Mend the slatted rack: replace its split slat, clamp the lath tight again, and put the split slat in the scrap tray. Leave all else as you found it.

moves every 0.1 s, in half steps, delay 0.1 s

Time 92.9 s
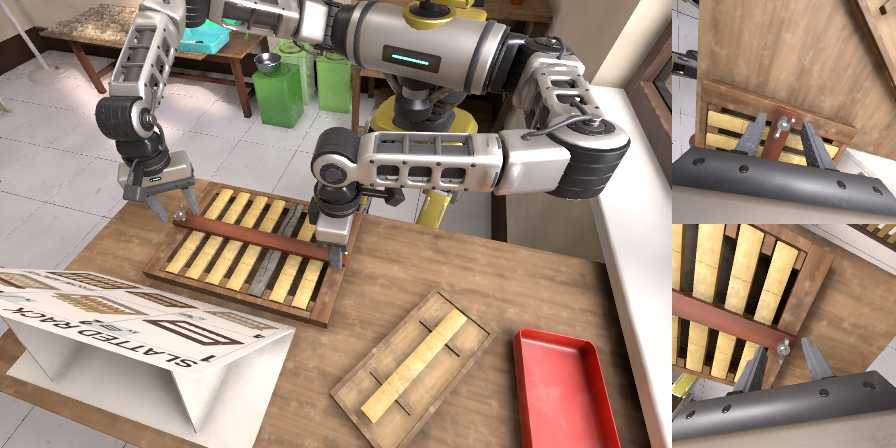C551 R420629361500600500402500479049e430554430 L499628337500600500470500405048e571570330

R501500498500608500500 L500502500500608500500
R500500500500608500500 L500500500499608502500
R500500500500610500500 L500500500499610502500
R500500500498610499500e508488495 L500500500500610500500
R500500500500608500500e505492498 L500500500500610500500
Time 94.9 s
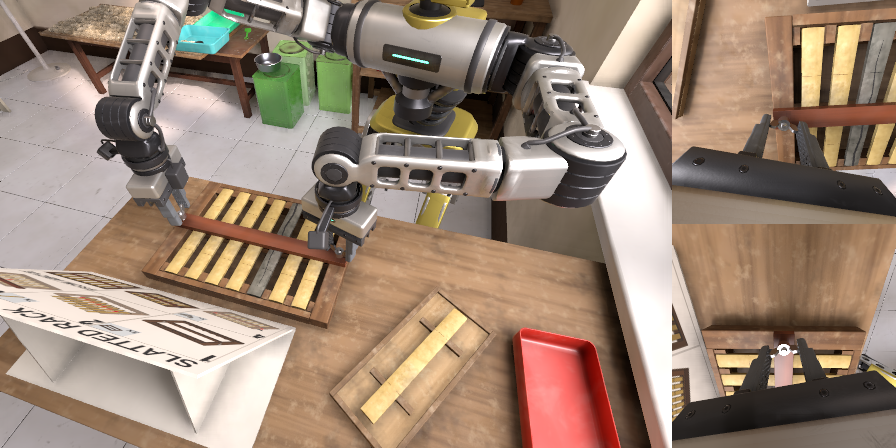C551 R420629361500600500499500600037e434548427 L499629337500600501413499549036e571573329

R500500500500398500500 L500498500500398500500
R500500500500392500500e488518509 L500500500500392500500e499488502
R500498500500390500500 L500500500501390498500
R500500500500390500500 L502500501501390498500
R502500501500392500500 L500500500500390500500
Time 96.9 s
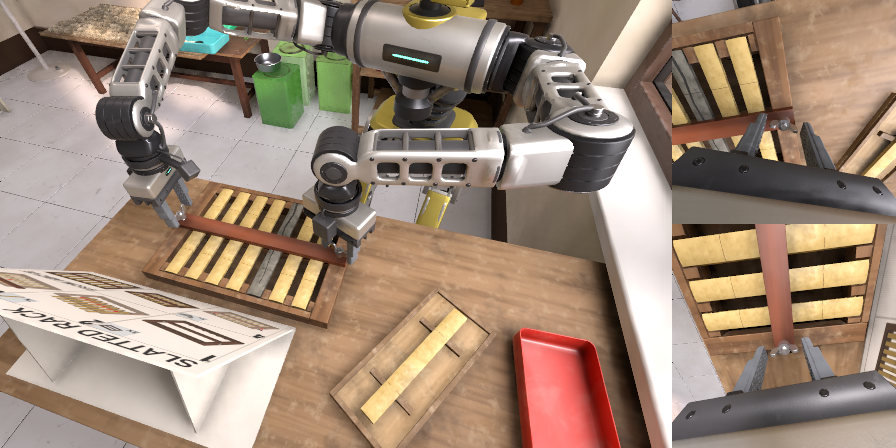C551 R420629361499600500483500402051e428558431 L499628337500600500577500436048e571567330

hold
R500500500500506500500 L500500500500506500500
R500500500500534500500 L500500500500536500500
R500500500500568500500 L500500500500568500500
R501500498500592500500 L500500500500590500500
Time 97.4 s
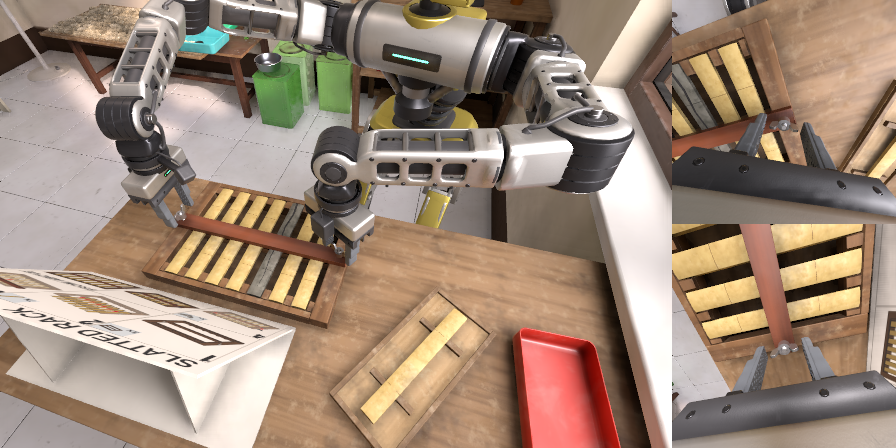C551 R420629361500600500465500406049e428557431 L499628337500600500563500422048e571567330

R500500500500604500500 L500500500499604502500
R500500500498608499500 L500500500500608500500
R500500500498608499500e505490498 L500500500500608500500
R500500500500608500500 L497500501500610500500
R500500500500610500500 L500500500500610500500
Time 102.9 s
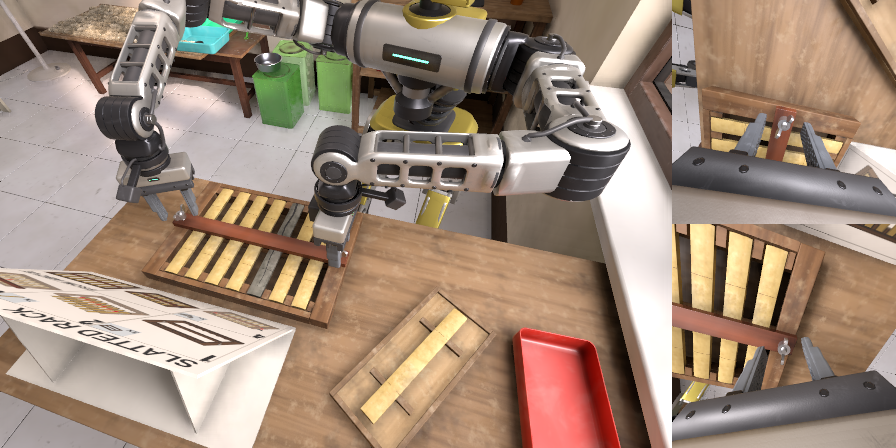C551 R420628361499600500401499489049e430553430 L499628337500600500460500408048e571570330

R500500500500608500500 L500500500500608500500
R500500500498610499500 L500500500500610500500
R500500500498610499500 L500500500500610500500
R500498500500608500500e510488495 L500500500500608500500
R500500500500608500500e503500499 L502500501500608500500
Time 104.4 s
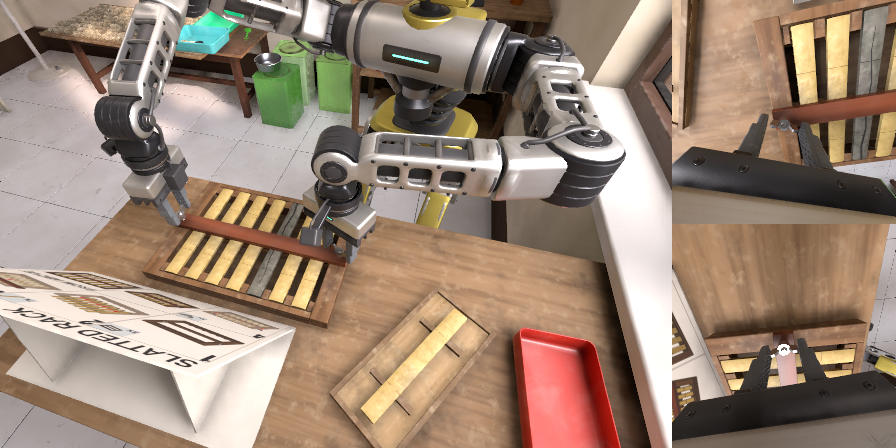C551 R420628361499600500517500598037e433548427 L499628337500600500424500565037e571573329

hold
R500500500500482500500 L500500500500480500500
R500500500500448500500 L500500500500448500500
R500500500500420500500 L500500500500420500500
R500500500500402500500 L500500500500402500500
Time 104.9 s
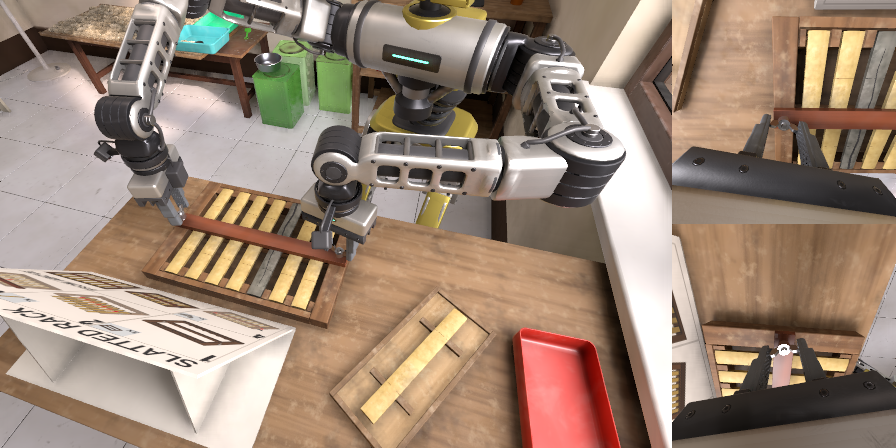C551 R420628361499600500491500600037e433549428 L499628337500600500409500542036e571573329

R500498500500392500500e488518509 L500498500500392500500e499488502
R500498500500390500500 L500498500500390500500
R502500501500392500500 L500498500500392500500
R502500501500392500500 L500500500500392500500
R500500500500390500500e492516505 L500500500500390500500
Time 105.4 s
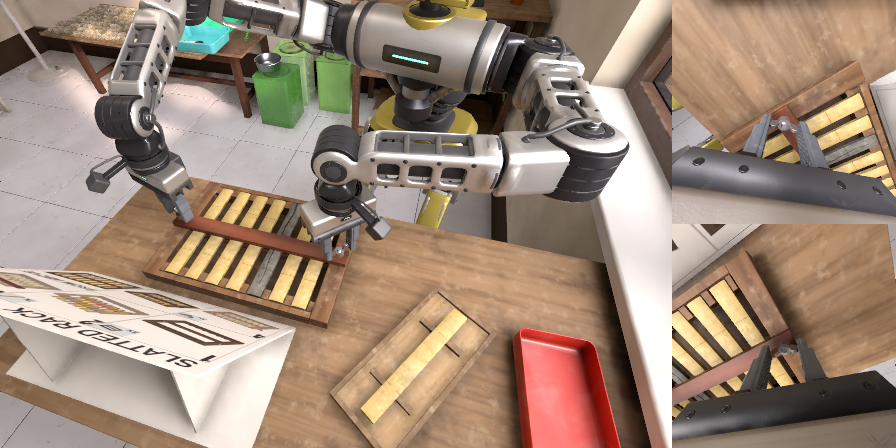C551 R420628361500600500411500545037e431553430 L499628337500600500416500445036e571571330

R500500500502390501500 L500500500500390500500
R500500500500392500500 L500500500500392500500
R500500500500392500500e492514505 L500498500500392500500
R499502502500390500500 L500498500500390500500
R498500499500390500500 L500500500500390500500
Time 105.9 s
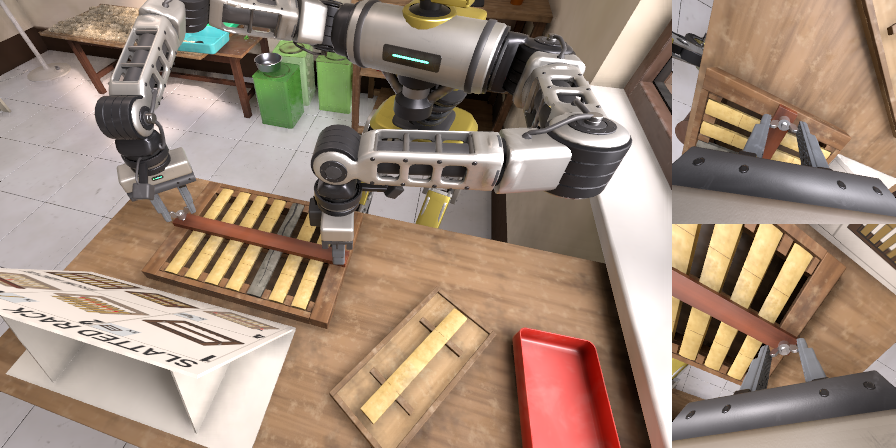C551 R420628361500600500416500445037e429556431 L499628337500600500505500400036e571569330

R500500500502396501500 L500502500500396500500
R499500502502408501500 L500500500500406500500e499488502
R500500500500434500500 L500500500500432500500
R500500500500468500500 L500498500500470500500
hold
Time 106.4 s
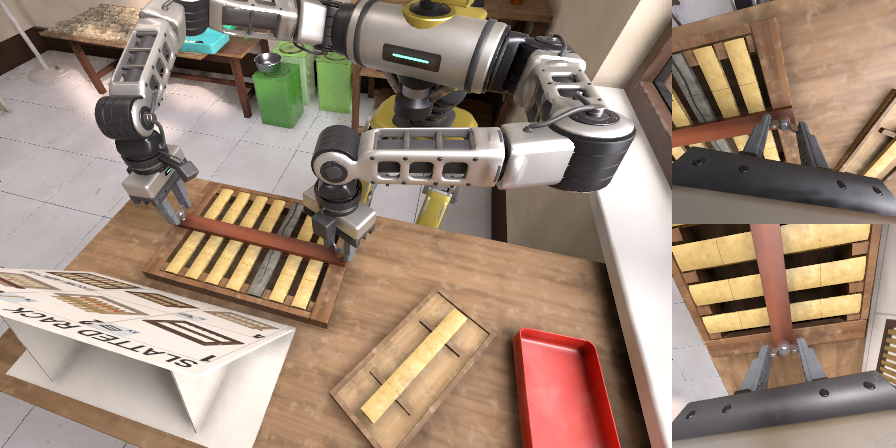C551 R420628361500600500481500402037e428558431 L499628337500600500576500435036e571567330

L500500500
L500500500500500500500
R500500500500500500512 L500500500500500500515
L500500500500500500512
hold
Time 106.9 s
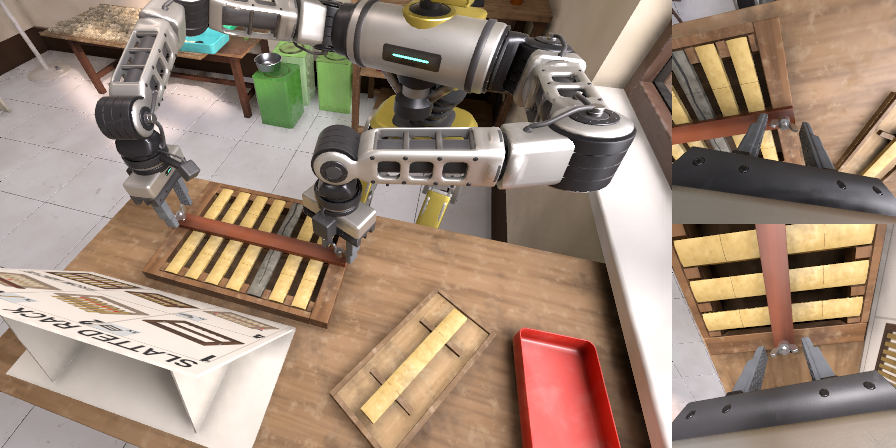C551 R420628361499600500483500401049e428558431 L499628337500600500576500435049e571567330

hold
R500498500500520500500 L500500500500518500500
R500498500500552500500 L500500500500552500500
R500500500498580499500 L500500500500580500500
R500500500498598499500 L501500498500598500500
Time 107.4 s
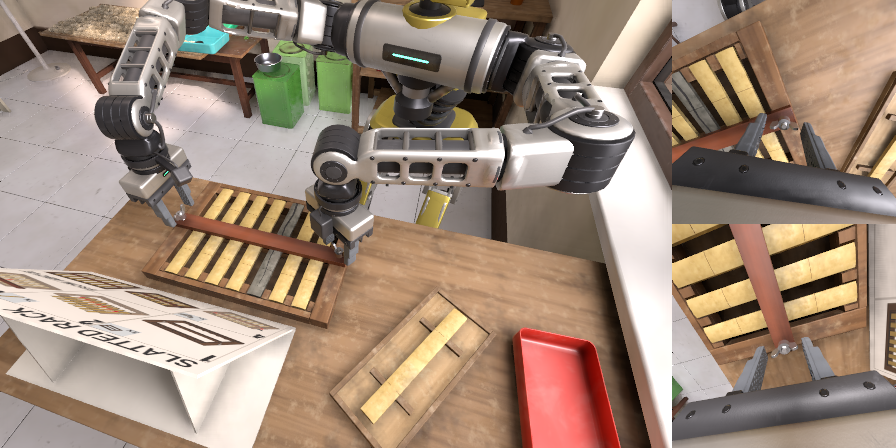C551 R420628361500600500457500410049e428557431 L499628337500600500557500418048e571567330

R500500500500608500500 L501500498500606500500
R501500498500610500500 L502500501500610500500
R500502500500608500500e506490496 L501500503500610500500
R500500500500608500500 L499502502500608500500
R500500500500610500500 L498502499500608500500
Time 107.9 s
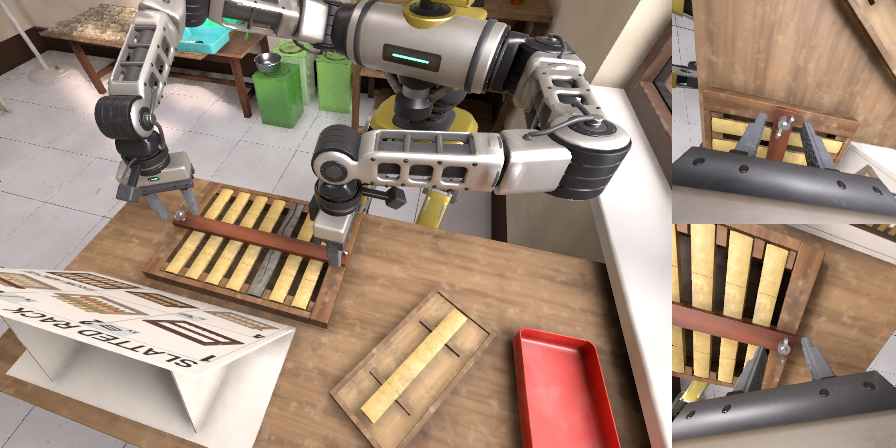C551 R420628361500600500401500489049e430553430 L500628337500600500460500408048e571570330

R500500500500610500500 L500500500499610502500
R500500500500608500500e508490496 L500500500500610500500
R500500500500608500500 L500500500500610500500e500500500
R500500500500610500500 L500500500500610500500
R501498498499610502500e508490496 L501500498500608500500
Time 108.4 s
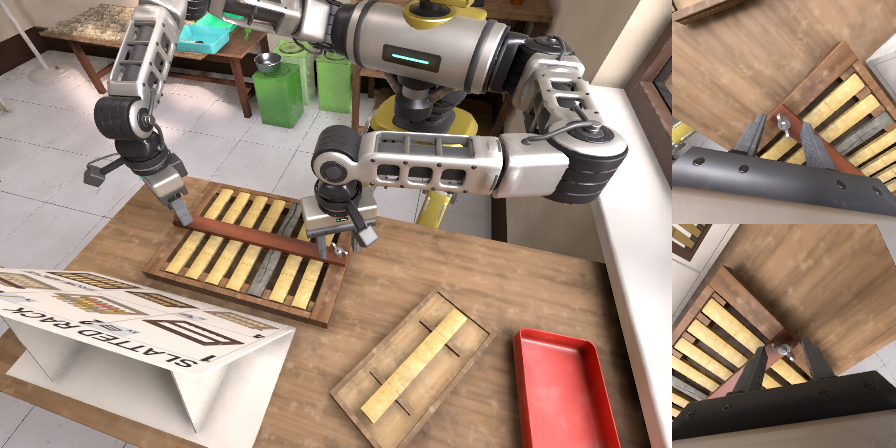C551 R420628361500600500440500580049e432550428 L499628337500600500401500489048e571571329

R500500500500604500500e502500501 L500500500500602500500
R500500500500594500500 L500500500500594500500
R500500500500568500500e499500502 L500500500500568500500
R500500500500530500500 L500500500500532500500
R499502502
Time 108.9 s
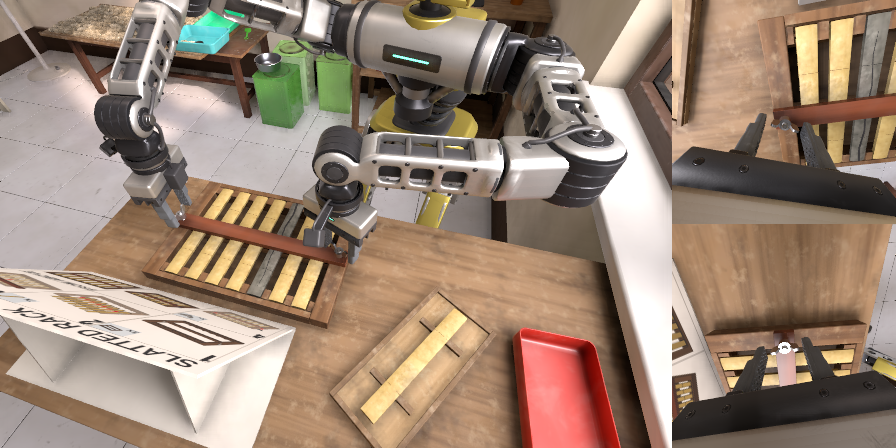C551 R420628361500600500515500599049e434548427 L500628337500600500421500562048e572573329

hold
hold
R500500500500500500485 L500500500500500500485
hold
hold
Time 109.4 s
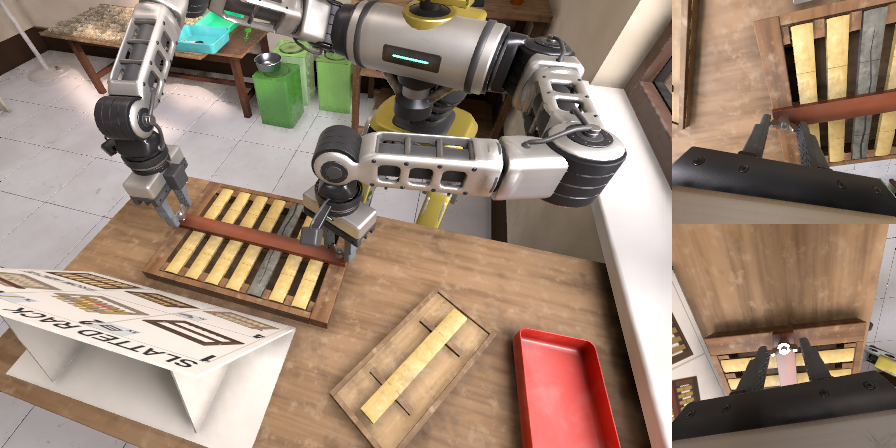C551 R420628361500600500518500598044e433548428 L499628337500600500424500565037e571573329

hold
R500500500500480500500 L500500500500480500500
R500498500500448500500 L500500500500446500500
R500500500500420500500 L500500500500420500500
R500500500500402500500 L500500500500402500500
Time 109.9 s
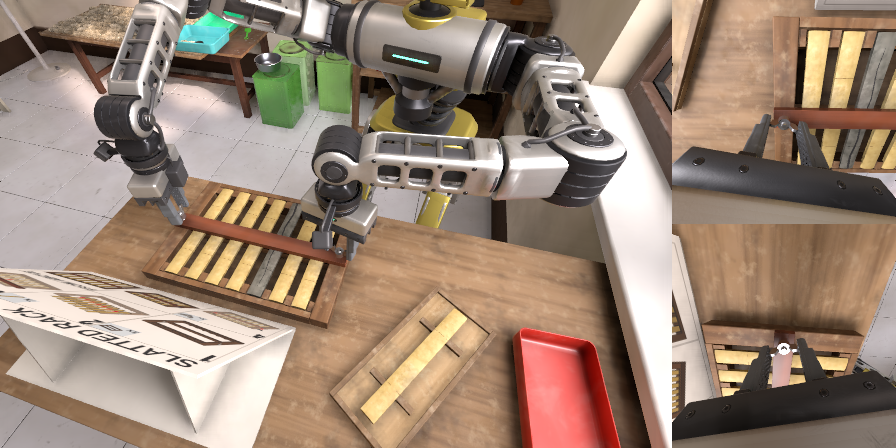C551 R420628361500600500499500600037e433549428 L499628337500600500413500549036e571572329

R500500500500394500500e488518509 L500500500500394500500
R500500500500390500500 L500500500500392500500e499488502
R500500500500390500500 L500500500500390500500
R500498500500392500500 L500500500501390498500
R500498500500392500500 L500500500500392500500
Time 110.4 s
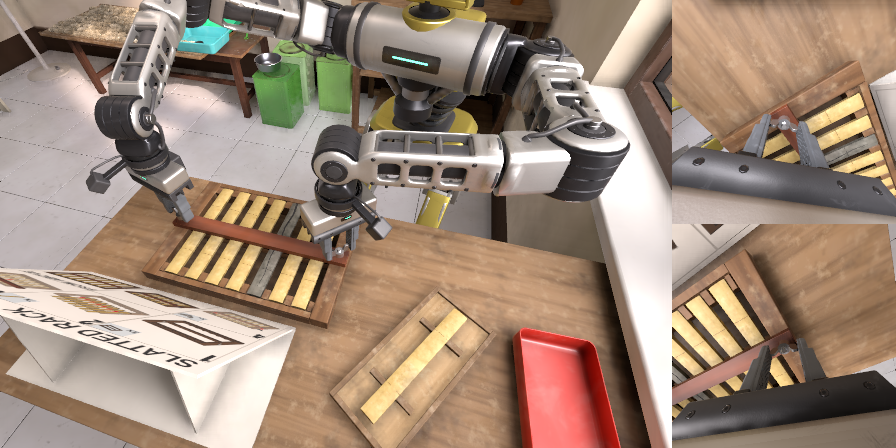C551 R420628361500600500410500545037e430554430 L499628337500600500417500445036e571571330

R500502500500390500500 L500500500500392500500
R500502500500390500500e492516505 L500500500500390500500
R500500500500392500500 L500500500500390500500
R500500500500392500500 L500498500500390500500
R500500500500390500500e500498500 L500500500500390500500
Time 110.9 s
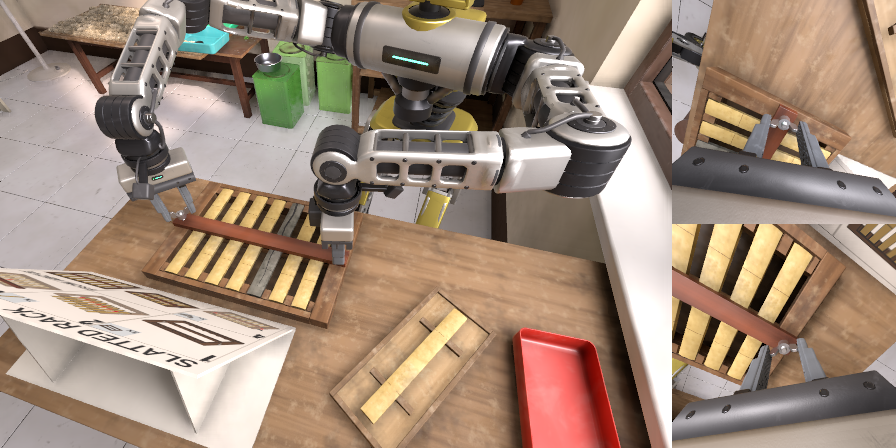C551 R420628361499600500416499445037e429557431 L499628337500600500506500400036e571569330

R500500500500396500500 L500500500500396500500
R500500500500406500500 L500500500500408500500
R500500500502432501500 L500500500500434500500
R500500500500470500500 L500500500500468500500
hold
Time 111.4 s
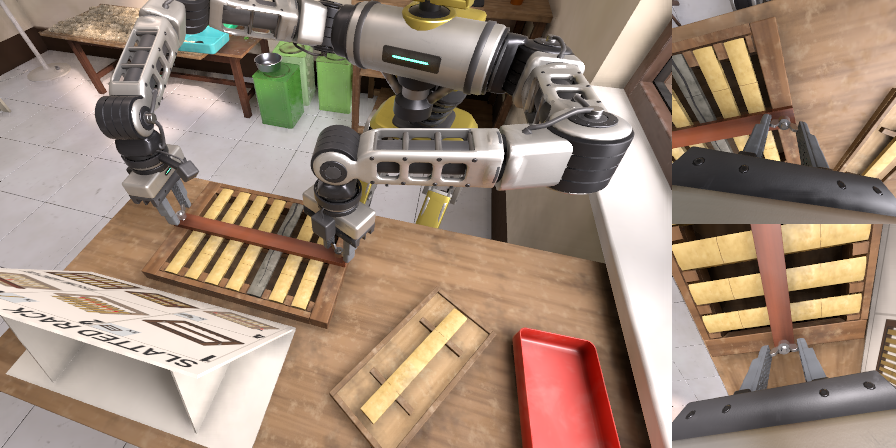C551 R420628361499600500482500402037e429557431 L499628337500600500576500435036e571568330

R499500502500500500500
hold
R500500500500500500512 L500500500500500500514
L500500500500500500512
hold
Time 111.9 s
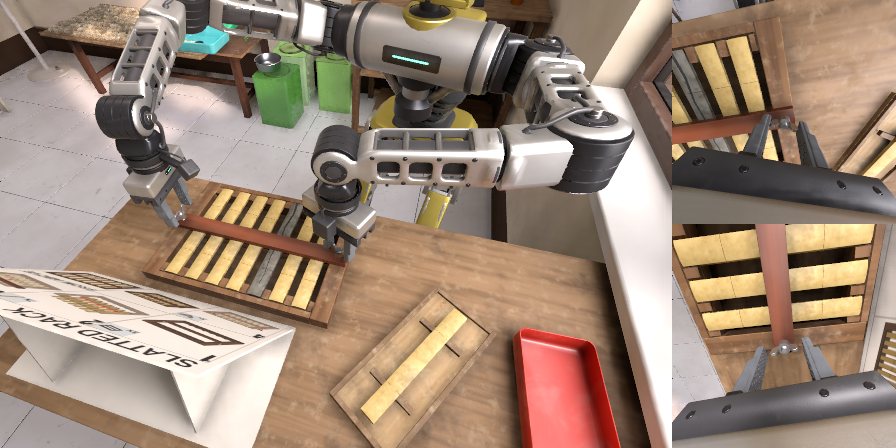C551 R420628361499600499483499402049e428557431 L499628337500600500577500436049e571568330

hold
R500500500500518500500 L500500500500520500500
R500500500500552500500 L500498500500552500500
R501498498500582500500 L500498500500580500500
R500498500500598500500 L500500500500598500500
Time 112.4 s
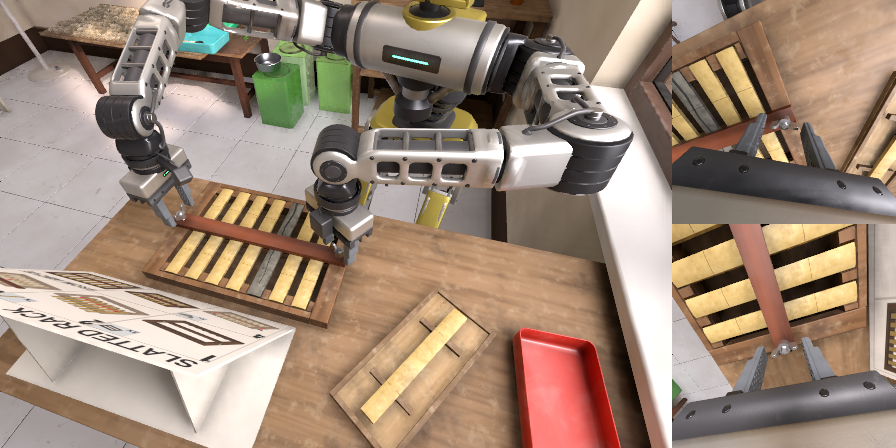C551 R420628361499600500457499410049e429556431 L499628337500600500557500418048e571568330

R500500500500606500500 L500502500500606500500e500502500
R500500500500610500500 L500500500500610500500
R500500500498610499500 L500500500500610500500
R500500500498608499500 L503500499500608500500
R500500500500608500500e506490496 L502500501500608500500
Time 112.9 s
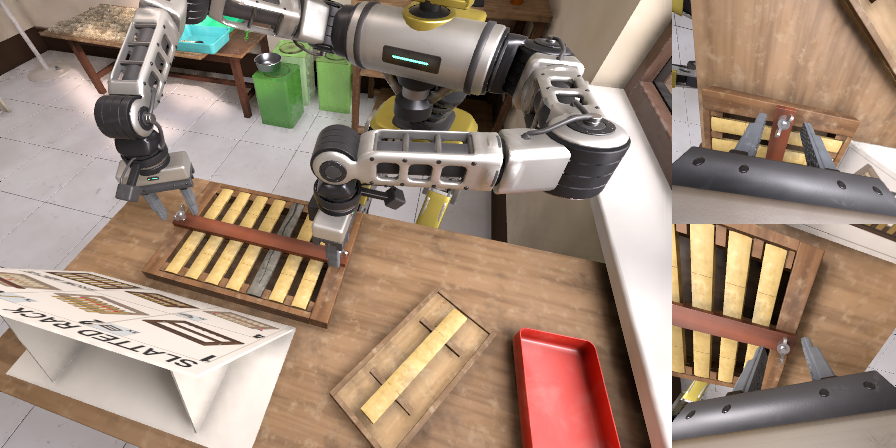C551 R420628361500600500401500489049e431552429 L499628337500600500460500408048e571570330

R500500500500610500500 L500500500500610500500
R502500501500610500500 L500500500500610500500
R502500501500608500500 L500500500500610500500
R500500500500608500500e501498498 L500500500500610500500
R498500499500610500500 L500500500500608500500
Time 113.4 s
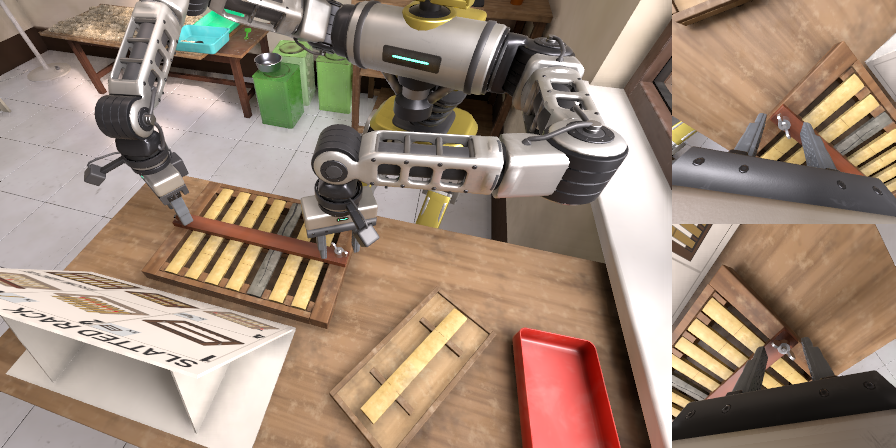C551 R420628361500600500440500580049e434548427 L500628337500600500401500489048e571572329

R498500499500604500500e497504503 L500500500500602500500
R501498498499594502500 L500500500500594500500
R499500502500568500500 L499500502500568500500
R500498500500530500500 L500502500500532500500
R500500500
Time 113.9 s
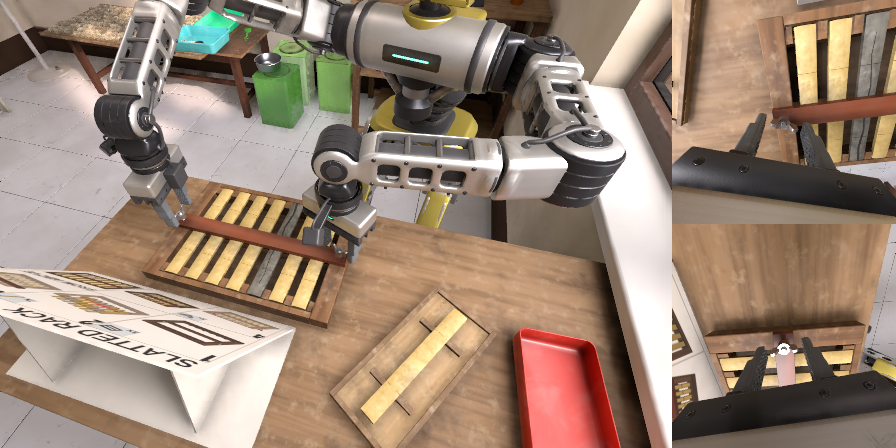C551 R420628361500600500517500599049e434547427 L499628337500600500423500564048e571573329

R500502500500500500500 L500500500
hold
R502500501500500500485 L500500500500500500485
hold
R500500500
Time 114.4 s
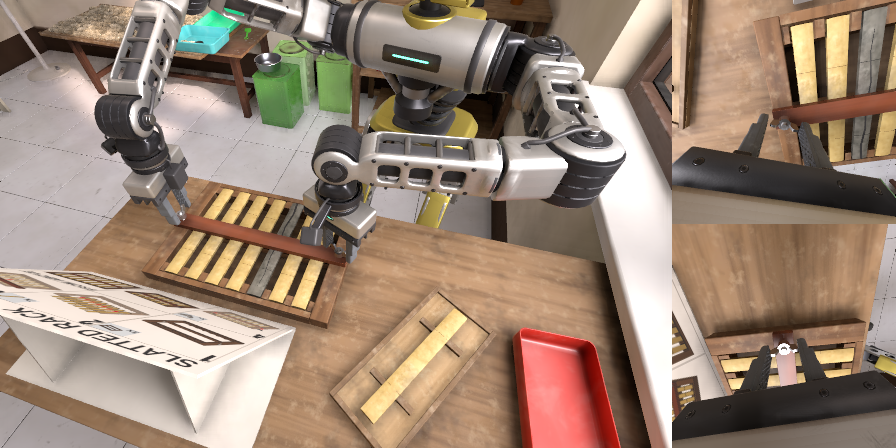C551 R420628361499600500518500598037e434547427 L499628337500600500424500565037e571573329

hold
R500500500500480500500 L500500500500480500500
R500500500500448500500e491514507 L499500502500448500500
R500500500500420500500 L499500502500420500500
R500500500500402500500 L500500500500402500500e499490502
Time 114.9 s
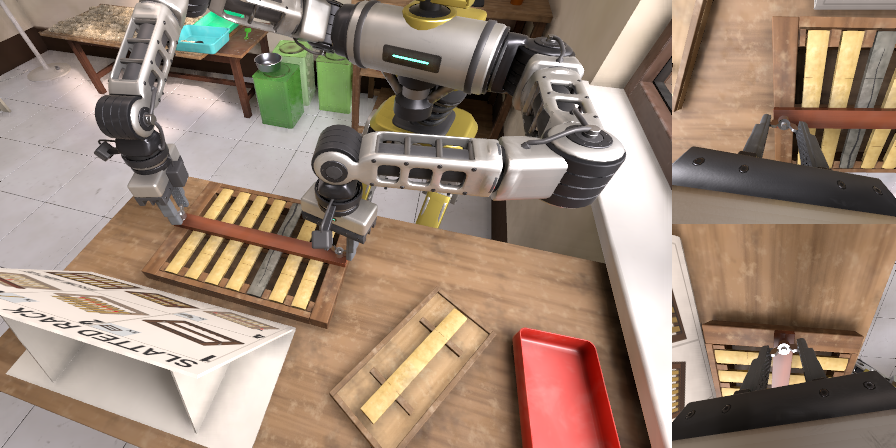C551 R420628361499600500491500600037e433548428 L499628337500600500409500542036e571573329

R503500499500394500500 L500500500500394500500
R502500501500392500500 L501500498500390500500
R500500500503390499500 L501498498500390500500
R500500500503390499500 L500498500500390500500
R500500500500390500500 L500500500500390500500
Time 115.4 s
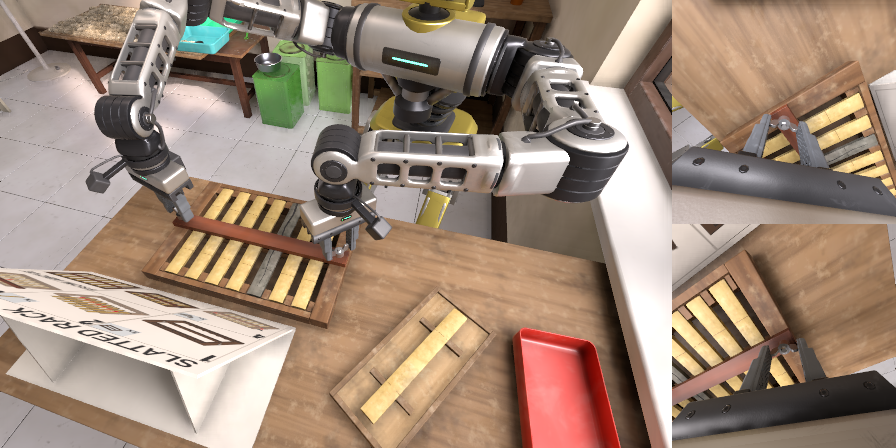C551 R420628361500600500410500544037e431553430 L499628337500600500417500445036e571571330

R500500500498392499500e488514509 L500500500500392500500
R500498500500392500500 L500500500500392500500
R500500500500390500500 L500500500500390500500
R500500500500390500500 L502500501500390500500
R500500500500392500500 L500498500500392500500
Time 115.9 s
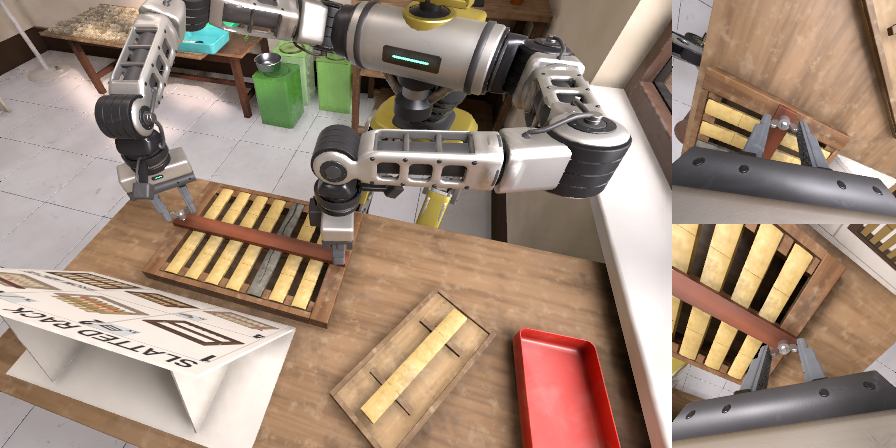C551 R420628361500600500417500445037e429556431 L499628337500600500506500400036e571569330

R500498500500398500500 L500498500500396500500
R500498500502406501500 L500500500500406500500
R500498500500432500500 L500500500500432500500
R500500500500468500500 L500500500500468500500
hold
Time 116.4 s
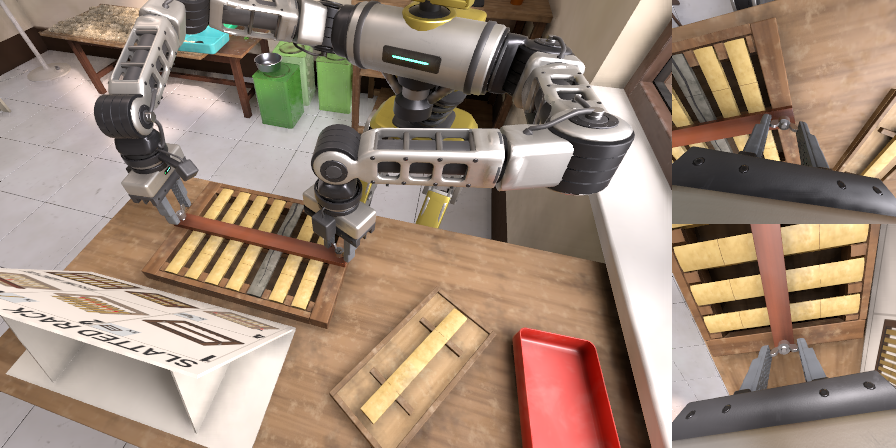C551 R420628361500600500482500402037e428557431 L499628337500600500576500435036e571568330

hold
R500500500500502500512 L500500500500502500514
L499500502500502500512
L499500502500500500500
hold
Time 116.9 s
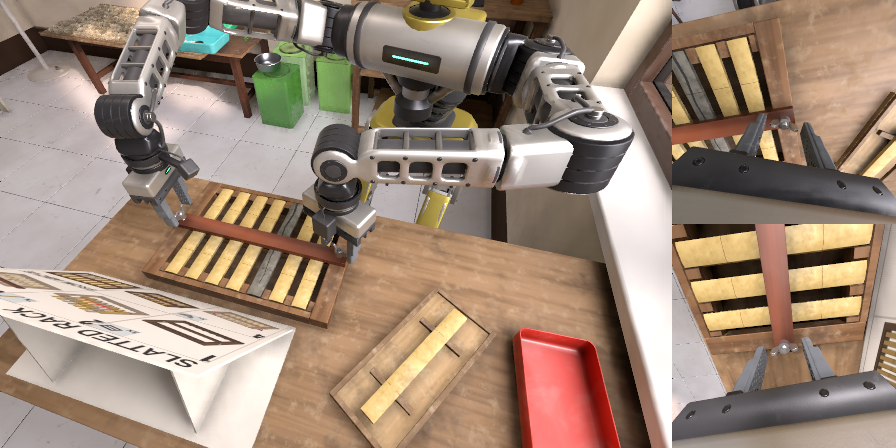C551 R420628361500600500482500402049e428557431 L499628337500600500576500435048e571568330

R500500500500506500500 L500500500500506500500
R500500500500534500500 L501500498500534500500e502496501
R500500500500568500500 L501500498500568500500
R500500500500590500500 L500500500500592500500
R502500501500602500500 L502500501500604500500
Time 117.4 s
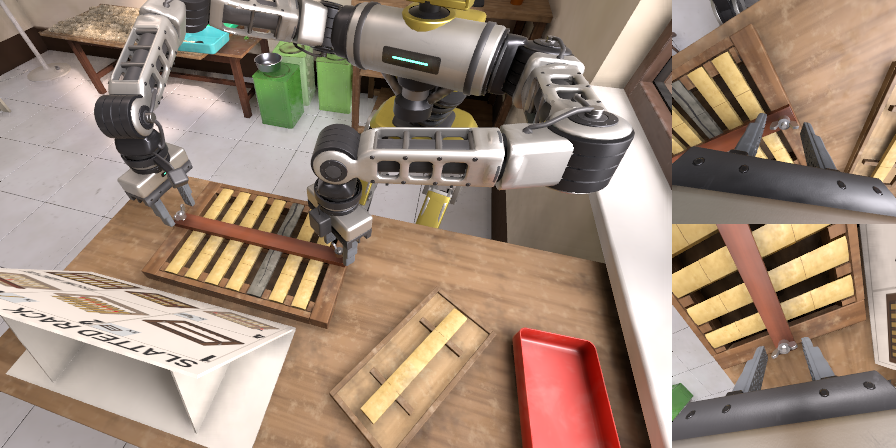C551 R420628361500600500449500414049e429556431 L499628337500600500549500413048e571568330

R502500501498608499500 L502500501500608500500
R500500500498610499500e503490497 L500500500500608500500
R498500499500610500500 L500500500500608500500
R498500499500610500500 L500502500500610500500
R500498500500608500500e506488494 L500500500500610500500
